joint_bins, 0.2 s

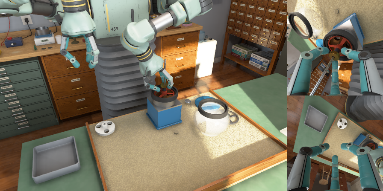R joints 111 40 -90 95 -119 128 98, 498 -224 1137, 0 0 -100, -5 100 0, 36, tips 0 -26 147, 22 13 147, -22 13 147. L joints 101 4 -109 93 -124 123 -46, 456 59 969, 0 47 -88, 1 -88 -47, 38, tips 0 27 146, 24 -14 147, -23 -13 146. Torso joints 380. Base. Camera 1120 -246 1393, -80 26 -55, 33 94 -3

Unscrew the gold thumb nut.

128 128 128 128 128 128 128 65 128 128 128 128 128 128 128 128 128 135 133 124 159 116 109 105 68 128 128 128 128 128 128 128 128 128 128 128 128 128
